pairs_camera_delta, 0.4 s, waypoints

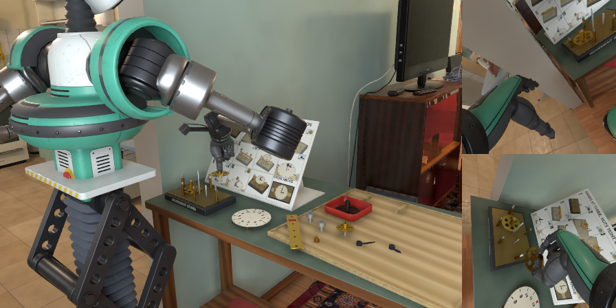R -35 52 1326, 12 95 30, -7 -29 95, 3, tips 18 33 106, 18 58 108, 7 45 63, -10 42 56, -22 42 51. L -432 49 1454, 4 95 29, -68 24 -69, 96, tips 15 12 123, 21 -106 124, 4 -106 125, -13 -107 122, -28 -104 102. Base. Camera 1390, -5 -96 -29

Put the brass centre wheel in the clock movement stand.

R: position x=-76 y=-27 z=+68 rotation rx=+0.2 ry=+0.1 rz=-0.3 grip=-3 thumb thumb_x=+1 thumb_y=+8 thumb_z=-5 index index_x=+2 index_y=-11 index_z=-6 middle middle_x=+0 middle_y=+0 middle_z=+0 ring ring_x=+0 ring_y=-1 ring_z=+1 little little_x=+1 little_y=-1 little_z=+1 | L: position x=+0 y=+0 z=+0 | base forward=+0 left=+0 turn_left=+0.0
